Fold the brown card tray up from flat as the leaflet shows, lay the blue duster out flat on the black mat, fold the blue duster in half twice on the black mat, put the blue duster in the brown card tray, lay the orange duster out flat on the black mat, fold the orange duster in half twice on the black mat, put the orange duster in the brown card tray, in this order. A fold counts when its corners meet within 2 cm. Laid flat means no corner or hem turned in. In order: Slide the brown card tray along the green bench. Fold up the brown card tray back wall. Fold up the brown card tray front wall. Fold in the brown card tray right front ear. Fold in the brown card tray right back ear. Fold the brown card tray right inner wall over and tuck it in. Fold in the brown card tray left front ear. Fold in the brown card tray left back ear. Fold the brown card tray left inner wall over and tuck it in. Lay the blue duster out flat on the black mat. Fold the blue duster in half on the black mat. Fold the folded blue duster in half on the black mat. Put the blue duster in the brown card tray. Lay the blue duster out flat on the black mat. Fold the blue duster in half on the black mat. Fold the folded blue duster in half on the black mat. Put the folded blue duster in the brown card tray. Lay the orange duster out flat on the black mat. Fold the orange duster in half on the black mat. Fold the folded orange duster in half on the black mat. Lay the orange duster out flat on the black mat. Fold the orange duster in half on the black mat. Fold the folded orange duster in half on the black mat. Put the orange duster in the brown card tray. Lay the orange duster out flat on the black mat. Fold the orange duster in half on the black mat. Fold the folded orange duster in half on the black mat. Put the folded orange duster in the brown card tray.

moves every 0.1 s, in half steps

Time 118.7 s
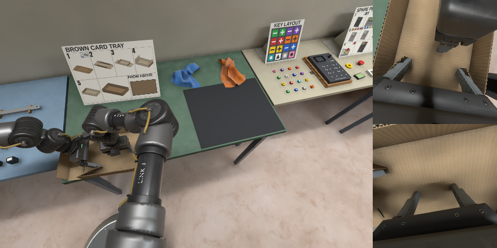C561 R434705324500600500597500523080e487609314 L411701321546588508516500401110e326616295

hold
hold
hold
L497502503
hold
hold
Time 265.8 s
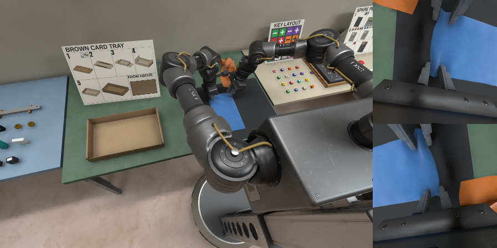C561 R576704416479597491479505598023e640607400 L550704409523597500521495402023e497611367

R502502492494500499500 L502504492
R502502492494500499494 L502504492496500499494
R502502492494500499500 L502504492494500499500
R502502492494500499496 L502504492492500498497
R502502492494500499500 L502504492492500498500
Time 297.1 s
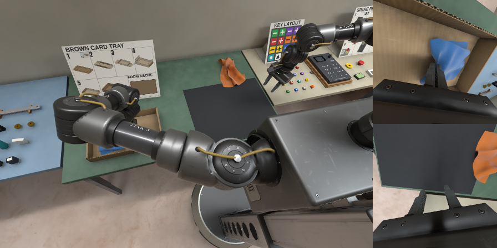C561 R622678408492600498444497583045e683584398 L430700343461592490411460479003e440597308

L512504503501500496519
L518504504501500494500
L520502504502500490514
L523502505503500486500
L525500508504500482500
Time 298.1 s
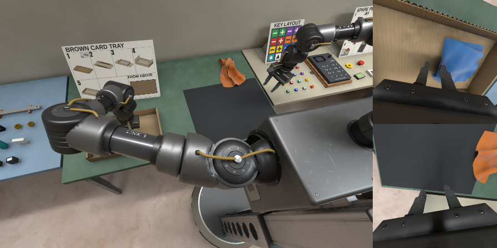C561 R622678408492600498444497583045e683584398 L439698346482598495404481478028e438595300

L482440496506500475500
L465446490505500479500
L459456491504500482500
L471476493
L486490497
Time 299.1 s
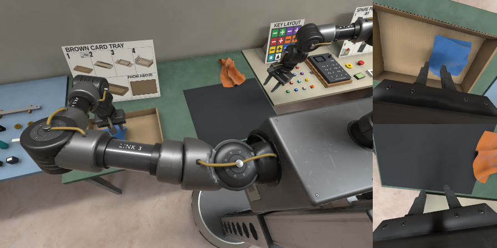C561 R622678408492600498444497583045e683584398 L432684345500600501403500478028e436592289

L465510529512504503500
L455514537516506503485
L448516540518506504500
L448516542516504503492
L450522540516504503500
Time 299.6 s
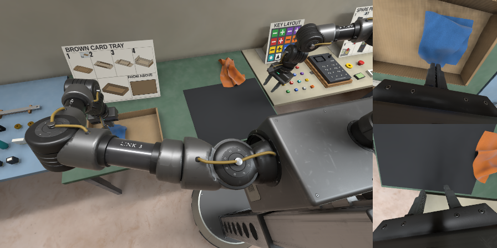C561 R622678408492600498444497583045e683584398 L421688353498599512402500481000e436594291

L454530539516504503500
L468542532512504503500
L480550524
L490548516
L496540509502500500500
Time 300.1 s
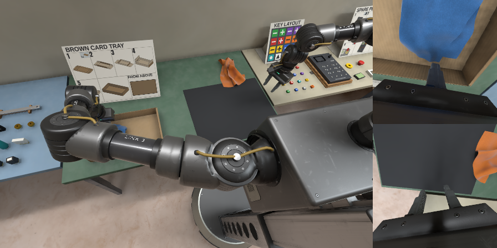C561 R622678408492600498444497583045e683584398 L413698361497598519401500484000e438599298

L499532504
L500526500
L500518500
L500512500
L500506500
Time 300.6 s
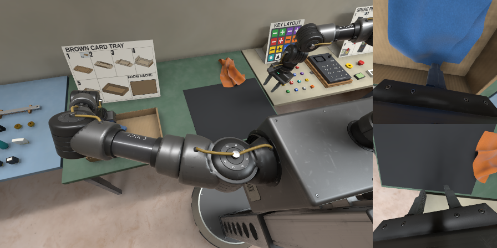C561 R622678408492600498444497583045e683584398 L413704361497598520401501484000e438602300

hold
hold
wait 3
L497502497
L493502496500498500500
L485502493500494500500
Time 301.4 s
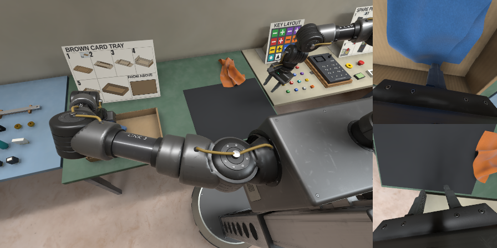C561 R622678408492600498444497583045e683584398 L413704361497598520401500484000e438602300

L479502491500492500500
L476502488500492500500
L474502488500490500500
L472502486500490500500
L472502486500490502500
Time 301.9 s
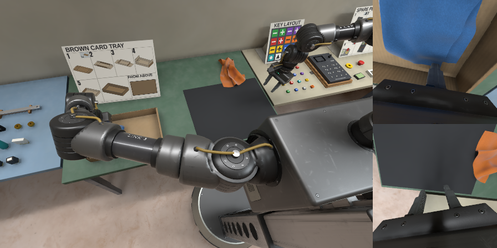C561 R622678408492600498444497583045e683584398 L407704359496598520403501476000e438602300

L474502486500492502500
L478502489500492500500
L483502492500494500500
L489502495500496500500
hold
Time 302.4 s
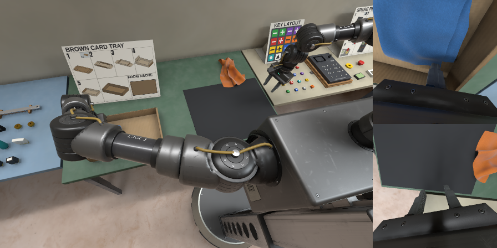C561 R622678408492600498444497583045e683584398 L403704356494598520404500471000e438603299

hold
hold
hold
L500494500
L500488500498502500525
L502486500497506497500
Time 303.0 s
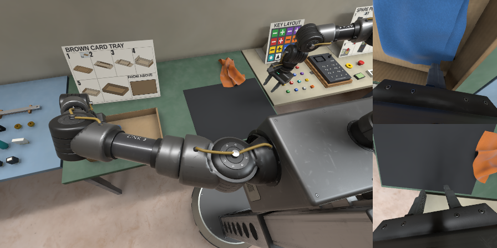C561 R622678408492600498444497583045e683584398 L402703356495598519404500471000e438603299

L506488499495510495535
L506494499495510495500
L502500498
L500510498
L500514500
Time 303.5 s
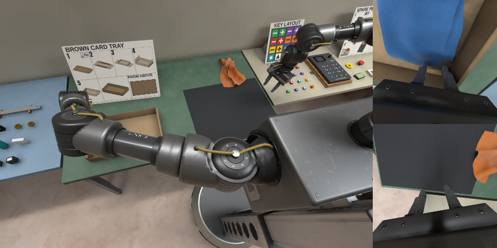C561 R622678408492600498444497583045e683584398 L403703356498599517403502476035e439602302

L502514500
L502510502
L502506500
L500504500
hold
hold
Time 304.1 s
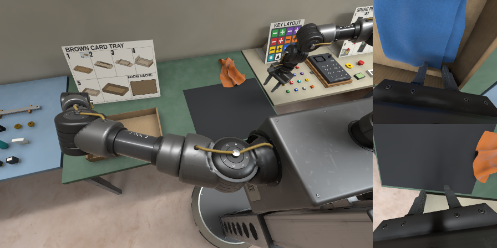C561 R622678408492600498444497583045e683584398 L403704356498599517403502476035e439604303

hold
L504504501500500500494
L506504501500500500488
L508504502
L506504501500500500490
L506504501
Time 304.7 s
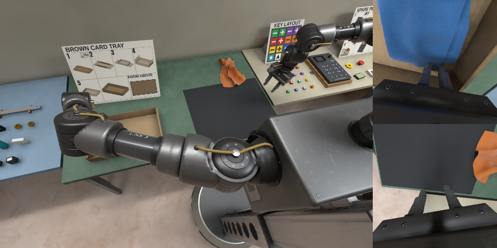C561 R622678408492600498444497583045e683584398 L405704357499599517403503476018e439603302

L506504501500500498493
L508504502
L506504501500500498497
L508504502501502496500
L508504502501502494495
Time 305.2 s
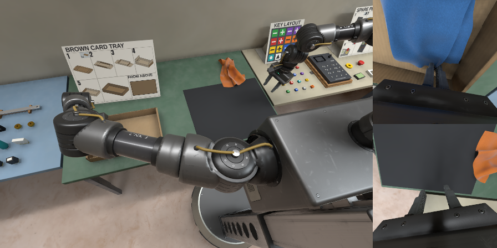C561 R622678408492600498444497583045e683584398 L406704357501598518403505477002e439603302

L508504502501502494500
L508504502501500494500
L506502501
hold
L502498500
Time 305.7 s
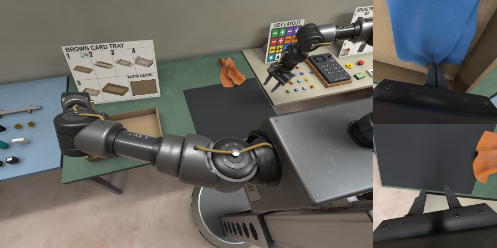C561 R622678408492600498444497583045e683584398 L407704357504598518403508477002e439604302

L502492498
L505476495
L510456490e492468474
L520434482
L530424478
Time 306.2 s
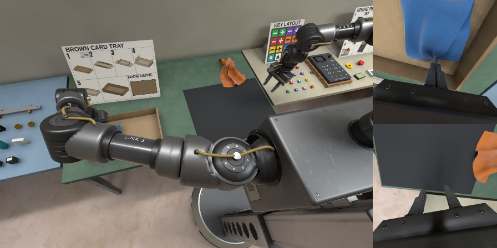C561 R622678408492600498444497583045e683584398 L410694355504598519403508477002e437598297

L522446482
L510476492
hold
hold
hold
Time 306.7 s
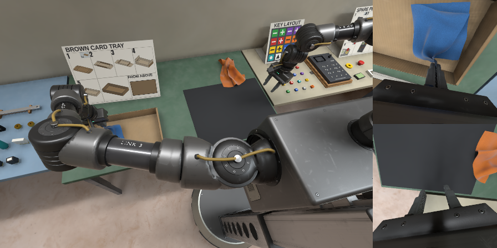C561 R622678408492600498444497583045e683584398 L412690354504598518403509477002e436595291

hold
hold
hold
hold
L509482498504500501500
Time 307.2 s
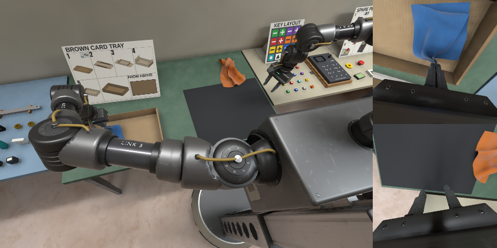C561 R622678408492600498444497583045e683584398 L412689353504598518403509477002e436595291

L517458498508500502500
L528430496514500501500
L535412498518502500500
L541406499520502500500
L544406504520502500500
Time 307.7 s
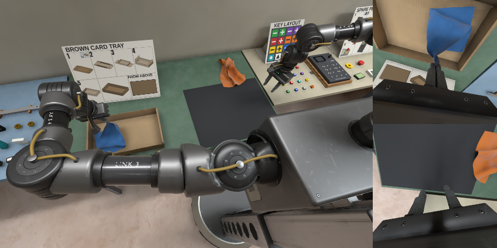C561 R622678408492600498444497583045e683584398 L419673353503595530403510478002e436593275

L549410509517502498500
L556412517517504496500
L560416524516504493500
L564420526516506493500
L565422531514506493500
